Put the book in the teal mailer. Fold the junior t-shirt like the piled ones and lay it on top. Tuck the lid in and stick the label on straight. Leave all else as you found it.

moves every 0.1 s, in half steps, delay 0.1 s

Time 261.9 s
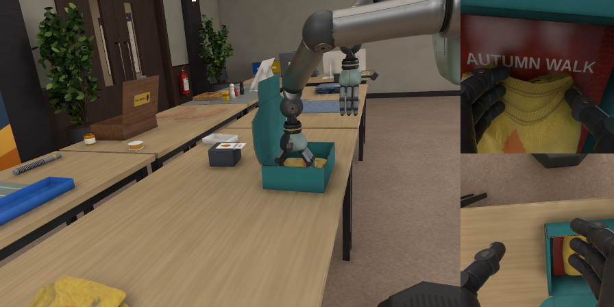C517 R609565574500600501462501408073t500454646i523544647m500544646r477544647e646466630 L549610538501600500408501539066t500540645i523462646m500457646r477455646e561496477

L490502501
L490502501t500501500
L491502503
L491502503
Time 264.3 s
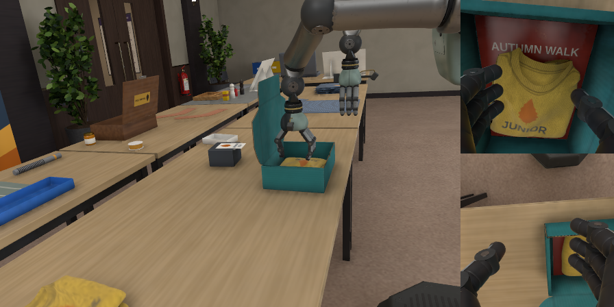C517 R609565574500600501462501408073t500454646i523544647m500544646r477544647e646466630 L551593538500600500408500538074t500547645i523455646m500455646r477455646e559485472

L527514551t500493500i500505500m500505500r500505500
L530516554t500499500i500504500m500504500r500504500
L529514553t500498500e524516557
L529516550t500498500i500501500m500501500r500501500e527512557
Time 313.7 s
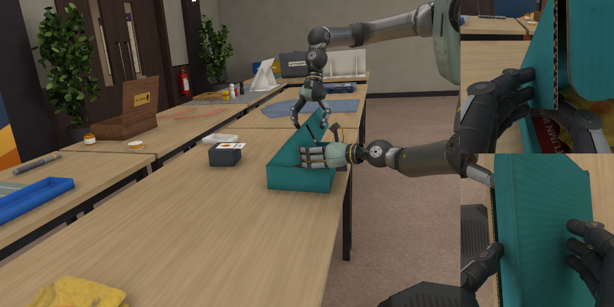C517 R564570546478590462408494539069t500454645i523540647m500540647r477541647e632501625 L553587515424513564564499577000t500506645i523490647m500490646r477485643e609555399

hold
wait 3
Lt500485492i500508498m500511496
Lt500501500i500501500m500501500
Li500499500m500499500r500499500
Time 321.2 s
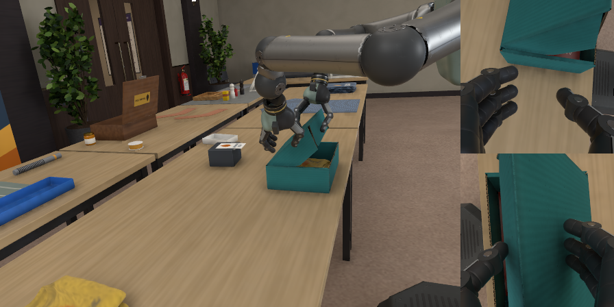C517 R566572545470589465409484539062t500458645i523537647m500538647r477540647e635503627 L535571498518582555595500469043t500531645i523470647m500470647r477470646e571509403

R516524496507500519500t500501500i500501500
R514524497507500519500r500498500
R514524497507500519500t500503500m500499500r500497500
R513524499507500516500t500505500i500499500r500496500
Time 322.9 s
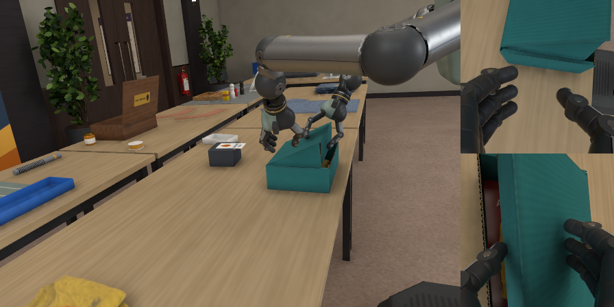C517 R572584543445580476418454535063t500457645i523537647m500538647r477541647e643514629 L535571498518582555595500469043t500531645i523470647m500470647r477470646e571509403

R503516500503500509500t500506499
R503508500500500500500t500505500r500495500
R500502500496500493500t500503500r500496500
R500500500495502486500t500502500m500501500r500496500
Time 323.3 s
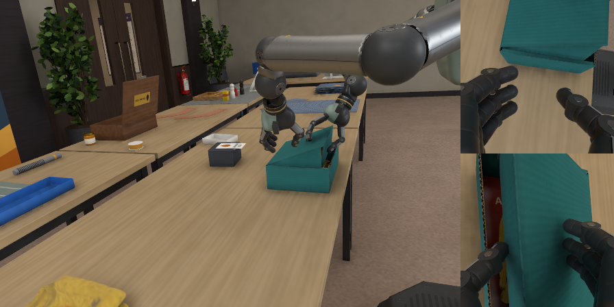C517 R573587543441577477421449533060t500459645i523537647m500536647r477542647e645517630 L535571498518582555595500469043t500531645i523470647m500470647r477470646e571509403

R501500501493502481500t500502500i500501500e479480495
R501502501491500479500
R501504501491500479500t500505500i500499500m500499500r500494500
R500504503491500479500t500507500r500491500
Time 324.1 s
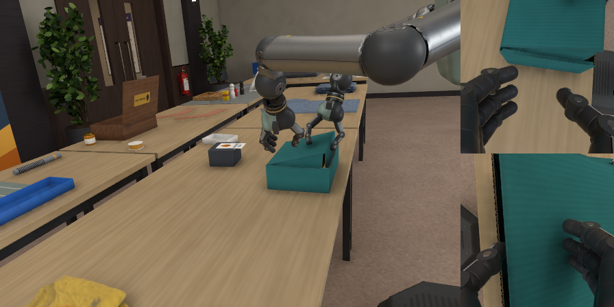C517 R573587542463587468411475537062t500457645i523536647m500536647r477544647e639512628 L535571498518582555595500469043t500531645i523470647m500470647r477470646e571509403

R500508500491502479500t500509499i500499500m500499500
R500508500490500481500
R500508500492500483500t500510499i500498499m500498499r500490500
R500508500493500487500t500507500i500499500m500499500r500491500
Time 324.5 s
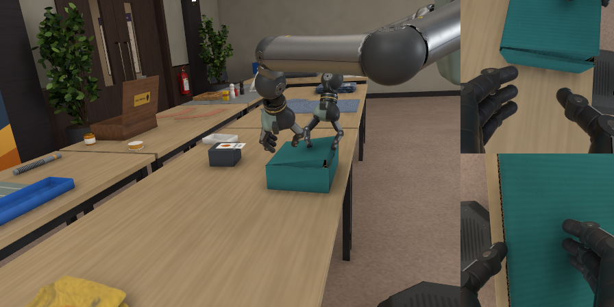C517 R573588542476590463408491539058t500460645i523535647m500535647r477542647e636512626 L534571498518582555595500469043t500531645i523470647m500470647r477470646e571509403

R503504500496500493500t500504500i500501500m500501500
R506504500t500495500i500505500m500505500r500499500
Ri500504500m500504500r500500501
R506504500r500499500
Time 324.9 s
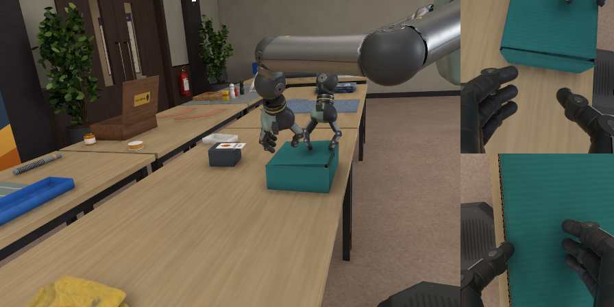C517 R573589542480590461408496539054t500464645i523536646m500536647r477539647e636512625 L534571498518582555595500469043t500531645i523470647m500470647r477470646e571509403

R504502501r500499500
hold
hold
R504504501
R504508501
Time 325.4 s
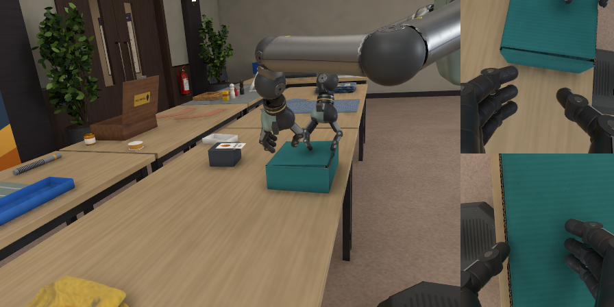C517 R573589542480590461408496539061t500460644i523538646m500538647r477540647e636512625 L534571498518582555595500469043t500531645i523470647m500470647r477470646e571509403

R504510501r500498500
R503508500
R503508500e494496497
R503508500e494496497
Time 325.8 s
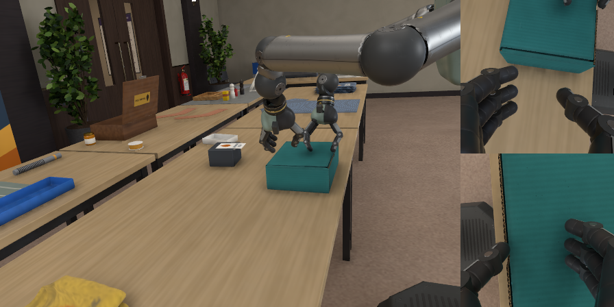C517 R573591542479590461408496539061t500460644i523539646m500538647r477540646e636513625 L535571498518582555595500469043t500531645i523470647m500470647r477470646e571509403

R501510501e497502497
Rr500498501e499508496
hold
R504510501
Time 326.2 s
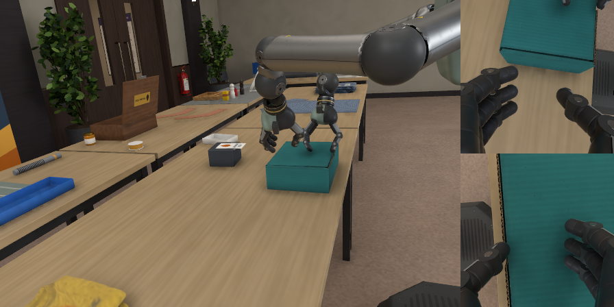C517 R573591542479590462408495539061t500460644i523539646m500538647r477538646e636512625 L535571498518582555595500469043t500531645i523470647m500470647r477470646e571509403

Rr500500502
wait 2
R504504501
R506498503r500501502
R506490503
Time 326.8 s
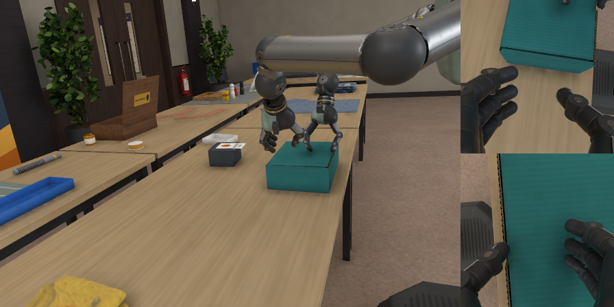C517 R573591542479590462408495539061t500460644i523539646m500538647r477538647e636512625 L535571498518582555595500469043t500531645i523470647m500470647r477470646e571509403

R504482504
R498472507499500499500
R497466511r500500499
R497466514
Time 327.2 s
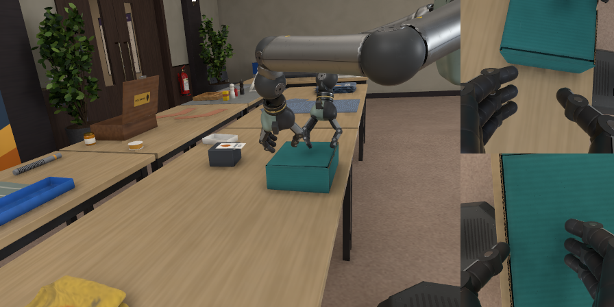C517 R573586544480590461408497539061t500460644i523539646m500538647r477539648e636510626 L534571498518582555595500469043t500531645i523470647m500470647r477470646e571509403

R497468514
R495468515
R497470514
R500482508
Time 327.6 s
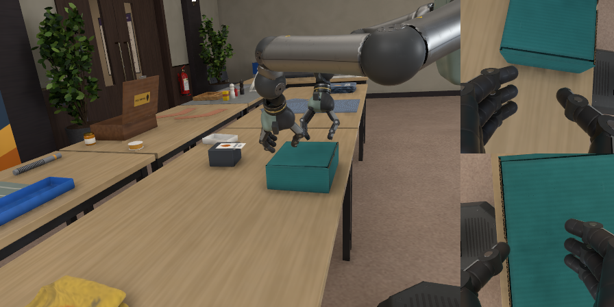C517 R572580547480590461408497539061t500460644i523539646m500538647r477539647e637507627 L534571498518582555595500469043t500531645i523470647m500470647r477470646e571509403

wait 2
R503498500
R501498501t500502501i500498500m500498500r500498500
R494494508504500504500t500505501i500495500m500495500r500495500
R487492515508500511500t500509500i500491500m500491500r500491500
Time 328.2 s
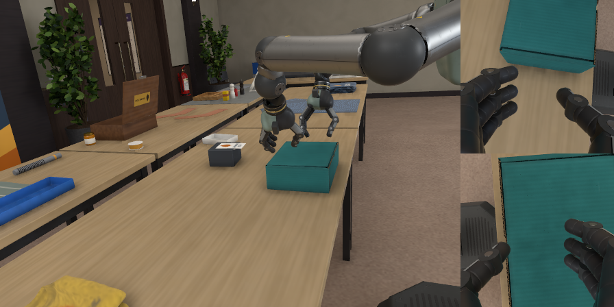C517 R571578548480590461408496539060t500460645i523538647m500538647r477538647e637505628 L534571498518582555595500469043t500531645i523470647m500470647r477470646e571509403

R481492524512500519500t500505500i500495500m500495500r500495500
R477492531517500523500t500505500i500495500m500495500r500494500e504486504
R471490533521500524500t500501500i500499500m500499500r500499500
R471488533521500524500t500508498i500496499m500496499r500495499
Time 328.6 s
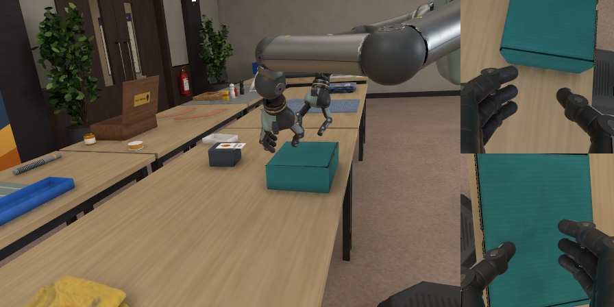C517 R566576553468590471410480538046t500467645i523531647m500531647r477531647e638503629 L534571498518582555595500469043t500531645i523470647m500470647r477470646e571509403

R471490533519500526500t500502500i500499500m500498500r500498500
R471490533519500526500t500502500i500499500r500498500
R471492533519500526500t500509498i500495499m500495499r500494499
R468490533521500527500t500501500i500499500m500499500r500499500
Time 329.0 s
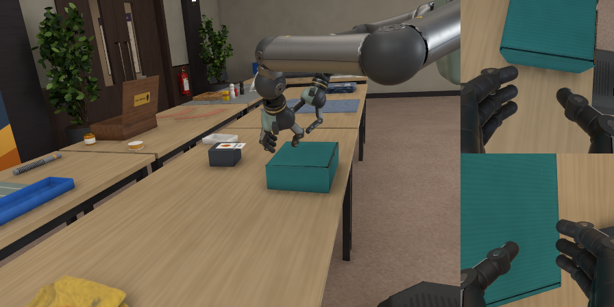C517 R559574561451586484415458533041t500470645i523529646m500529647r477528647e640502630 L534571498518582555595500469043t500531645i523470647m500470647r477470646e571509403

R468492533521500527500
R468492533519500526500i500501501e510504507
R471496536518502524500t500498501e511506506
R470500540517504523500e514512506
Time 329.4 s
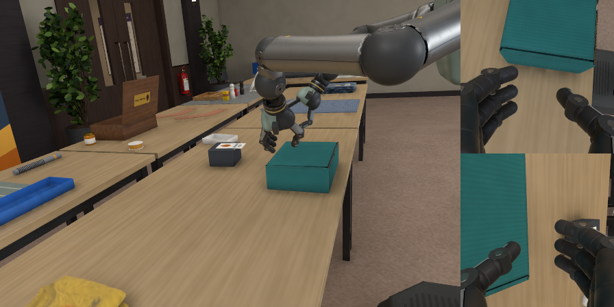C517 R551573568436576496425438525038t500472644i523528647m500527646r477527647e642503631 L534571498518582555595500469043t500531645i523470647m500470647r477470646e571509403

R468512542515506519500e511518506
R465518545512508516500e507520502
R467524543510508516500e507522499
R464522543511508517500e503518497
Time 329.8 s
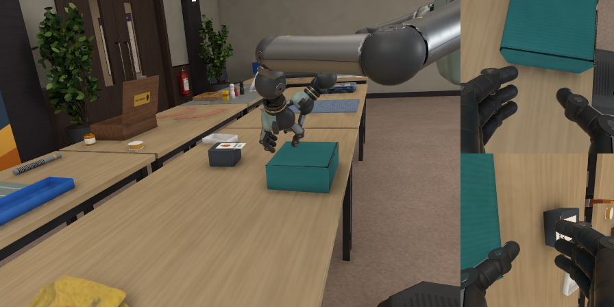C517 R543576578426567507435427521039t500471645i523528647m500527646r477527647e644506632 L535571498518582555595500470043t500531645i523470647m500470647r477470646e571509403

R464522540511508517500e496518493
R462520539511508517500e489512491
R462518542512508516500
R461516540512508516500
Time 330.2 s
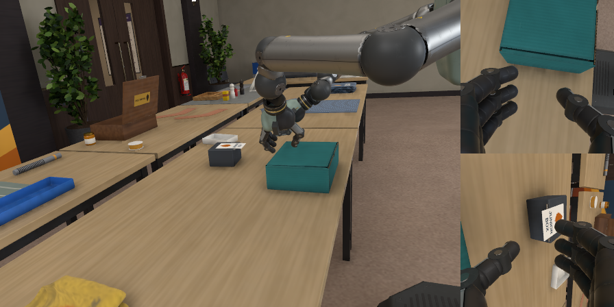C517 R534581587420557517445418518039t500471645i523528647m500527646r477527647e644510631 L535571498518582555595500469043t500531645i523470647m500470647r477470646e571509403

R462520539510508516500
R462522539508506514500
R458526529507504510500e469514474
R454532522504502507500e462518467
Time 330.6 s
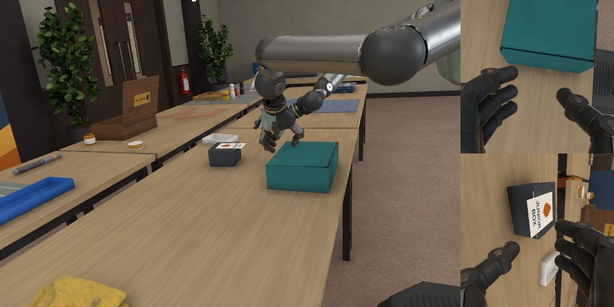C517 R525585596416548525455412515039t500471645i523528647m500527646r477527647e640512628 L534571498518582555595500469043t500531645i523470647m500470647r477470646e571509403

R452534516501500507500e465524464
R456534515501500507500e467526463
R466530513e474526467
R479524509500500503500
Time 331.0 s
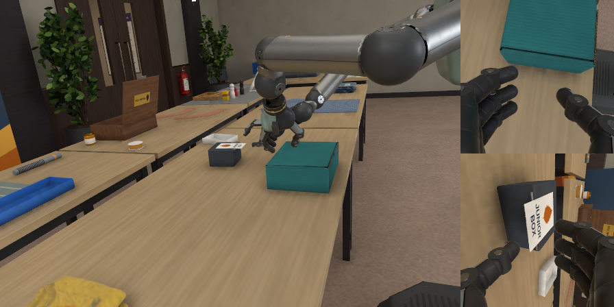C517 R515593600414543527459410513039t500471645i523528647m500527646r477527647e632517621 L534571498518582555595500469043t500531645i523470647m500470647r477470646e571509403

R491512505
R500502500
hold
hold
R496500501
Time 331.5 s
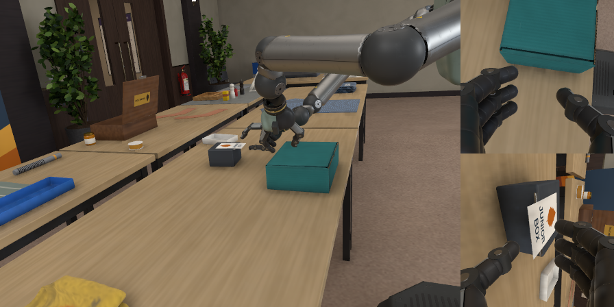C517 R513595601413542527460409513039t500471645i523528647m500527646r477527647e631520618 L535571498518582555595500469043t500531645i523470647m500470647r477470646e571509403

R491504503
R486506503
R482506504
R480508502
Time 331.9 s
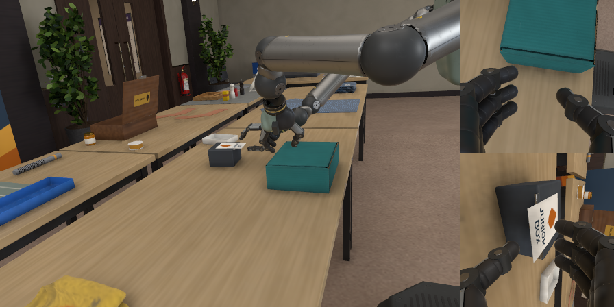C517 R510596601413543527460409513039t500471645i523528647m500527646r477527647e629521616 L534571498518582555595500469043t500531645i523470647m500470647r477470646e571509403

R483510503
R486508503
R487504504
hold
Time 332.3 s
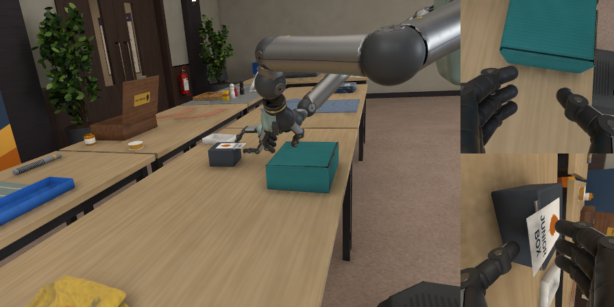C517 R506599602413543527460409513039t500471645i523528647m500527646r477527647e627523612 L534571498518582555595500469043t500531645i523470647m500470647r477470646e571509403

R500498500
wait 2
Rt500504500i500496500m500497500r500496500
Rt500505500i500495500m500495500r500495500
Rt500505500i500495500r500495500
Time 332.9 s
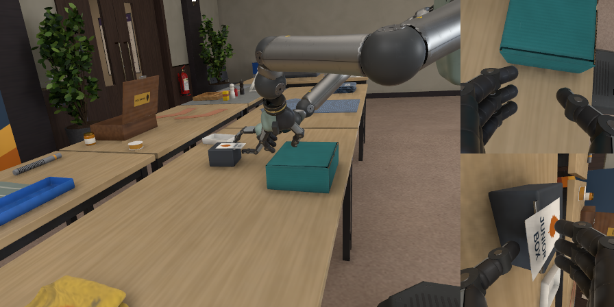C517 R505599602413543527460409513038t500471645i523527647m500527646r477527647e626523611 L534571498518582555595500469043t500531645i523470647m500470647r477470646e571509403

Rt500505500i500495500m500495500r500495500
Rt500505500i500495500m500495500r500495500
Rt500505500i500495500m500495500r500495500
Rt500505500i500495500m500495500r500495500
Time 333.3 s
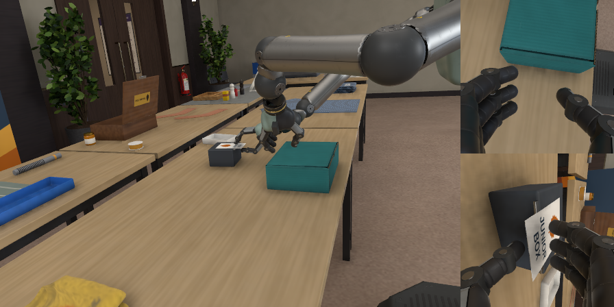C517 R505599602413543527460409513026t500477645i523521647m500521646r477520647e626523611 L534571498518582555595500469043t500531645i523470647m500470647r477470646e571509403

Rt500505500i500495500m500495500r500495500
Rt500505500i500495500m500495500r500495500
Rt500505500i500495500m500495500r500495500
Rt500505500i500495500m500495500r500494500
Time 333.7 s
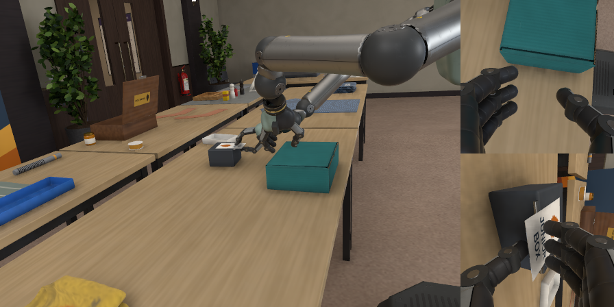C517 R505599602413543527460409513015t500483645i523515647m500515646r477515647e626523611 L534571498518582555595500469043t500531645i523470647m500470647r477470646e571509403

Rt500505500i500495500m500495500r500494500
Rt500505500i500494500m500495500r500494500
Rt500505500i500494500m500495500r500494500
Rt500505500i500495500m500495500
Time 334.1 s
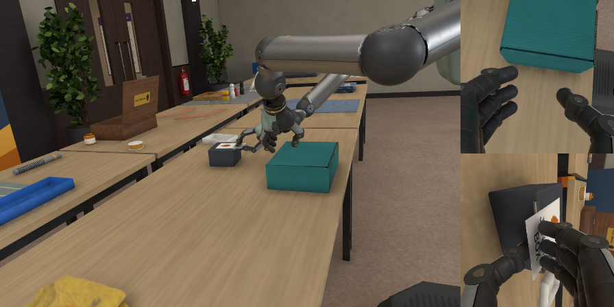C517 R505599602413543527460409513004t500488645i523509647m500509647r477508647e626523611 L534571498518582555595500469043t500531645i523470647m500470647r477470646e571509403

Rt500502499i500499499m500499500r500498499
Rt500505497i500497498m500498498r500496497
Rt500509496i500495498m500496498r500494497
Rt500511495i500494498m500495498r500493497
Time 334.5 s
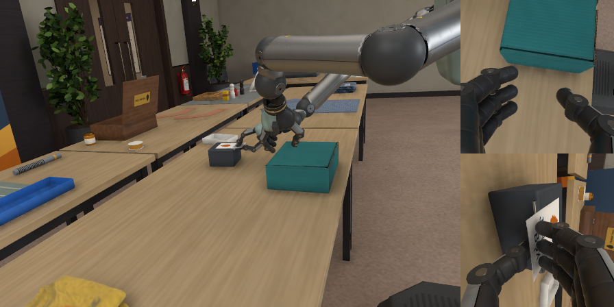C517 R505599602413542527460409513000t500489645i523507647m500507647r477507647e626523611 L534571498518582555595500469043t500531645i523470647m500470647r477470646e571509403

Rm500495498
Ri500494497
Rr500493497
hold
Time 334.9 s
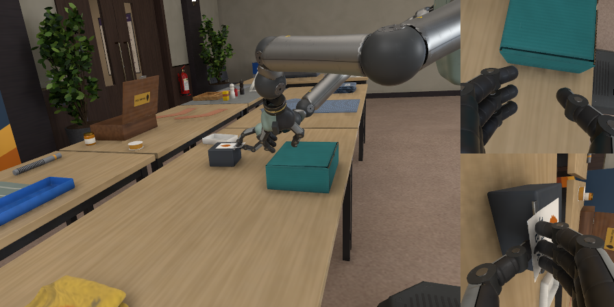C517 R505599602413542527460409513000t500491645i523507647m500507646r477507647e626523611 L534571498518582555595500469043t500531645i523470647m500470647r477470646e571509403

Rt500509496
hold
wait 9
R503496500
R503494500
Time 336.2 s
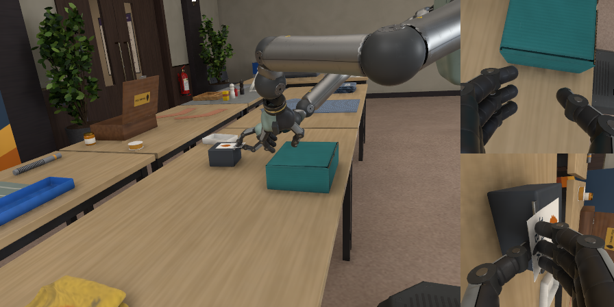C517 R505599602413542527460409513000t500491644i523506646m500507646r477507647e626523611 L534571498518582555595500469043t500531645i523470647m500470647r477470646e571509403

R503488500
R503482500
R503478500e496486504
R503478500m500494498
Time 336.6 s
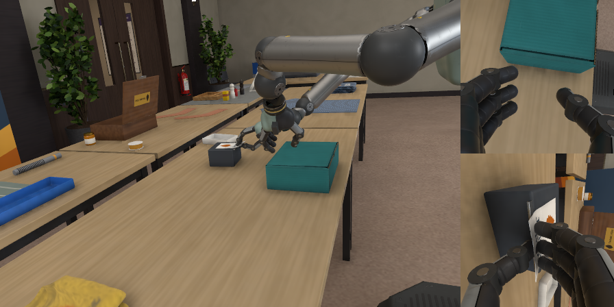C517 R504596602413542527460409513000t500493644i523504645m500507646r477504646e626521613 L534571498518582555595500469043t500531645i523470647m500470647r477470646e571509403

R501478501i500498500r500498500
R499474504t500506497i500500501m500493497
R500474503i500499500r500500501
R500474500t500505498r500498499
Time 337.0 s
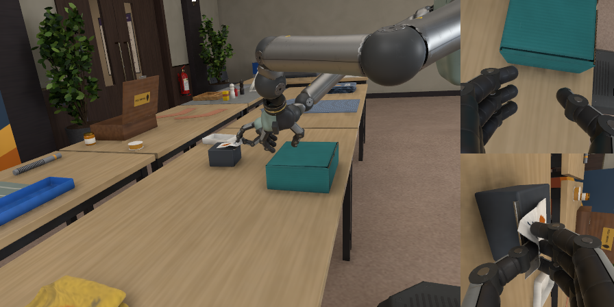C517 R504592602413542527460409513000t500494643i523502645m500507647r477502645e627519614 L534571498518582555595500470043t500531645i523470647m500470647r477470646e571509403

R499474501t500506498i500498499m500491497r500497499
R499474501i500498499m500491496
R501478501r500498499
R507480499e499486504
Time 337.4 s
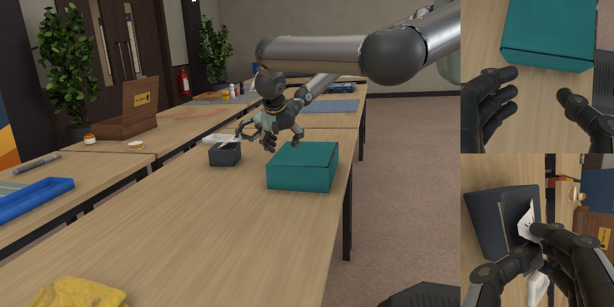C517 R504587602413542527460409513000t500495644i523501645m500508647r477500645e627517616 L534571498518582555595500469043t500531645i523470647m500470647r477470646e571509403

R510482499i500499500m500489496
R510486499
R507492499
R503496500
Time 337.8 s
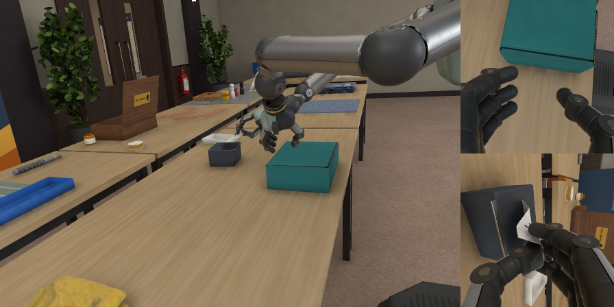C517 R505584602413542527460409513000t500494644i523500644m500508647r477499644e628514618 L534571498518582555595500469043t500531645i523470647m500470647r477470646e571509403

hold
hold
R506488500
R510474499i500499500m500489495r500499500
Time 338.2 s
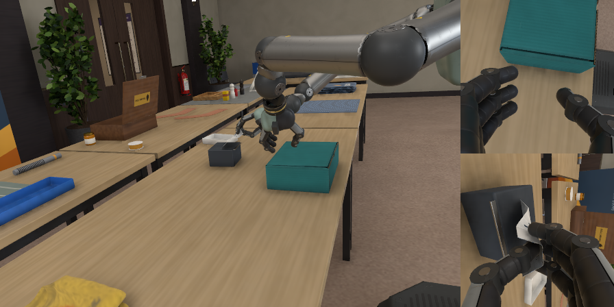C517 R505583602413543527460410513000t500494644i523500644m500507647r477499644e628514618 L534571498518582555595500469043t500531645i523470647m500470647r477470646e571509403

R511458497
R513450496
R521454488e508478514
R530464477500502500500
